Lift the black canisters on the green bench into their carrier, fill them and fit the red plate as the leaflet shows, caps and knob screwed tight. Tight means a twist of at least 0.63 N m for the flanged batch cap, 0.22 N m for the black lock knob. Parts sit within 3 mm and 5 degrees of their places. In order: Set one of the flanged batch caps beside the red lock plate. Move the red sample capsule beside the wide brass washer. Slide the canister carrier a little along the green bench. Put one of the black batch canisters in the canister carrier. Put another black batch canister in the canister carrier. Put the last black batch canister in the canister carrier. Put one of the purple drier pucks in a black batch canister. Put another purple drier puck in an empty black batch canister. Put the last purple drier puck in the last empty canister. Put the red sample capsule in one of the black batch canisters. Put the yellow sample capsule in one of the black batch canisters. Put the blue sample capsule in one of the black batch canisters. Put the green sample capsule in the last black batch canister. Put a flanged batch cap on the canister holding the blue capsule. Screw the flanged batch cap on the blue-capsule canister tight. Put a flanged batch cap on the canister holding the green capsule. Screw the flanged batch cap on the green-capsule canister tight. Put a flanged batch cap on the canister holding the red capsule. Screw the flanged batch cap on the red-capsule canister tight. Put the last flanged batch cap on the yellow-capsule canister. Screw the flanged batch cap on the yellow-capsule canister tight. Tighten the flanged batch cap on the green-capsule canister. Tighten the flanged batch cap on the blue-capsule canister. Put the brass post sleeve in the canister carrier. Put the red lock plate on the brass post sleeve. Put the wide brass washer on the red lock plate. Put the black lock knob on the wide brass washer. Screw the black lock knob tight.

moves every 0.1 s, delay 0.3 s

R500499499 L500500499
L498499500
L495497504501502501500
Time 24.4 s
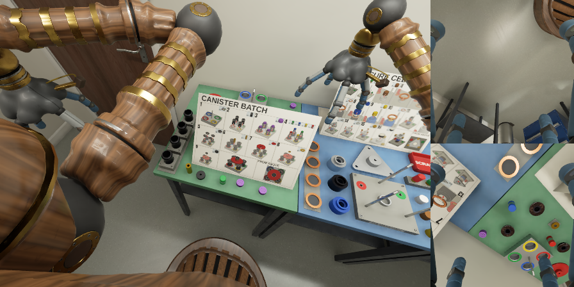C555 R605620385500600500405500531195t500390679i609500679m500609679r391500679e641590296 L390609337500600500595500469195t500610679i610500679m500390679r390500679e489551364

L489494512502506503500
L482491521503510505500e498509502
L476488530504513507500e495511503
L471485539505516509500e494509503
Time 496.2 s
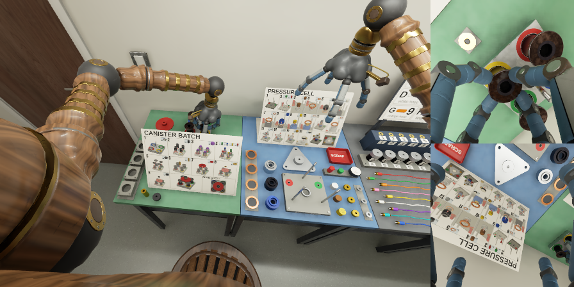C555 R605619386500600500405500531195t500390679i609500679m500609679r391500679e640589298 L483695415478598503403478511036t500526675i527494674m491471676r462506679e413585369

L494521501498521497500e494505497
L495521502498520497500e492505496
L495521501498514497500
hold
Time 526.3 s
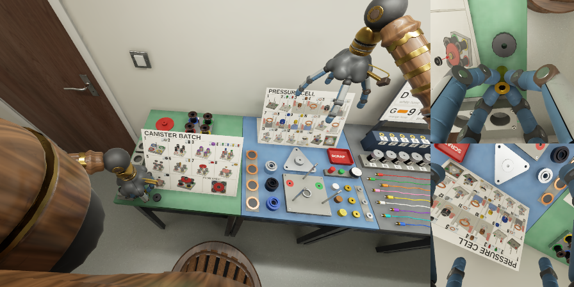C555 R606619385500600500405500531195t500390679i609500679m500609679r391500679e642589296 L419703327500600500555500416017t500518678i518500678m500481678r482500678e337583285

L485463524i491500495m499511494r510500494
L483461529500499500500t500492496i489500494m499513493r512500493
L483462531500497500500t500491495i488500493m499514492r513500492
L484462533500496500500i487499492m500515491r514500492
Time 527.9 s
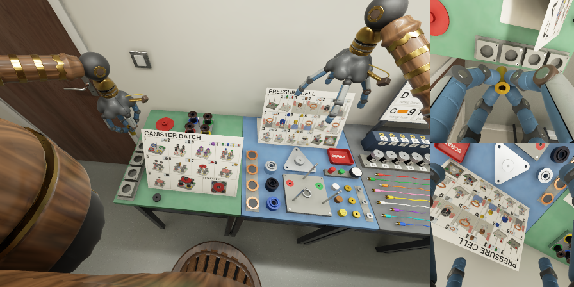C555 R606619385500600500405500531195t500390679i609500679m500609679r391500679e642589296 L410653386500600500579499438016t500518678i518500677m500482678r482501677e348545314

L541505530501490500500t500490494i488500493m499514492r514499492e531510543
L543508527501491500500e532514541
L544510524501491500500e535515540
L545513521501491500500e536515537
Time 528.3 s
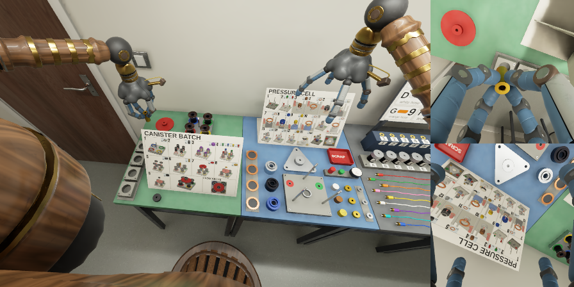C555 R606619385500600500405500531195t500390679i609500679m500609679r391500679e642589295 L426653403500600499588500452016t500518678i518500677m500482678r482501677e360549332

L545514520501492500500e536518534
L545515518501492500500e539518533
L546517516502492500500e541517531
L546518515502493500500e541519528
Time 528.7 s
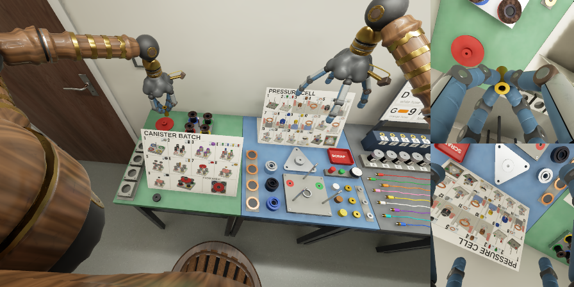C555 R605619385500600500405500531195t500390679i609500679m500609679r391500679e642589295 L445658414500600499593500464016t500517677i518500677m500482678r482500677e375555348

L545516514501495500500e540518525
L539515510501496500500e537516520
L531512507501497500500
L517506503
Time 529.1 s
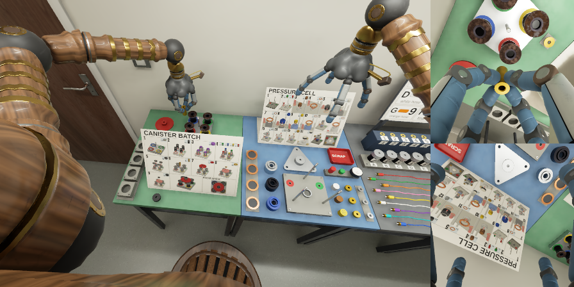C555 R605618385500600500405500531195t500390679i609500679m500609679r391500679e641589295 L465666422500600499597500476016t500517677i518500677m500482678r482500677e392562360

hold
hold
L499499498501500499500
L500499499
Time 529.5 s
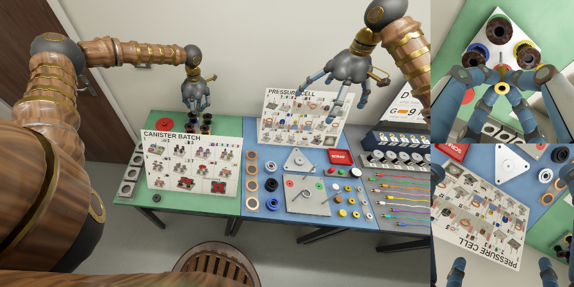C555 R605619384500600500405500531195t500390679i609500679m500609679r391500679e641589295 L476672425499600499598501479016t500517677i518500677m500482678r482500677e399566363

L500501500
L500505500i488499494m499515492
L500509499
L500510499
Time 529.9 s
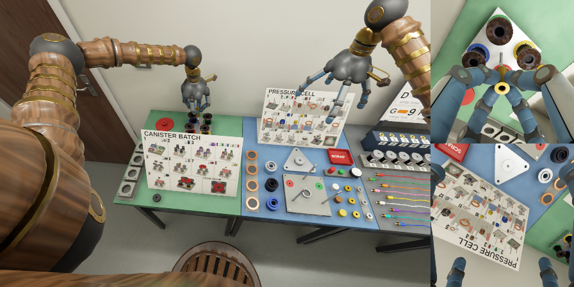C555 R605619385500600500405500531195t500390679i609500679m500609679r391500679e641590295 L476672425500600500598500479016t500517677i518500677m500482678r482500677e399567363

L500513499
L500517498e508511503
L500521498e509512503
L500521499
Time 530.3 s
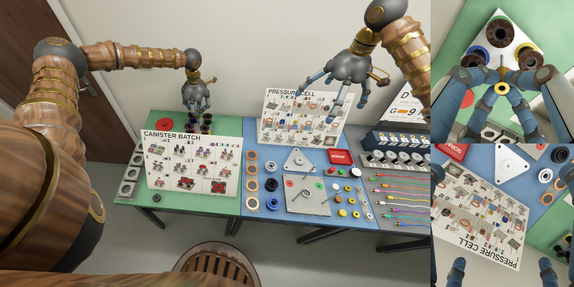C555 R605619385500600500405500531195t500390679i609500679m500609679r391500679e641589295 L476677425500600500598500479016t500517677i518500677m500481678r482500677e399570363

L500521499
L500521499
L500520499
L500517498
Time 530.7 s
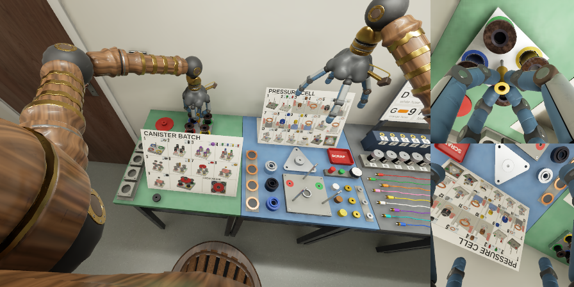C555 R605619385500600500405500531195t500390679i609500679m500609679r391500679e641589295 L476686425500600500598500479016t500517677i518500677m500481678r482500677e401575364

L500512498e508507502
Le508503503
hold
hold
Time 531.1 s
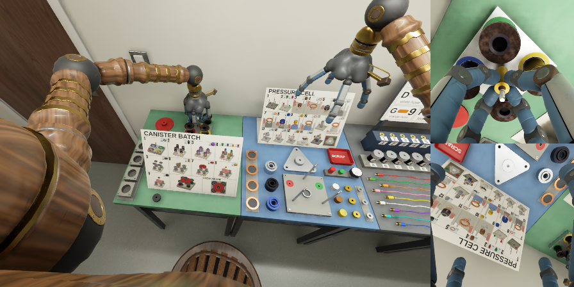C555 R605619385500600500405500531195t500390679i609500679m500609679r391500679e641589295 L476695425500600500598500479016t500517677i518500677m500481678r482500677e403580364

hold
L500499499t500495497i494500497m499508496r507500496
Lt500499500i499500500m500501500r501500500
Lt500501500i501500500m500499500r499500500
Lt500501500i502500500m500498500r499500500
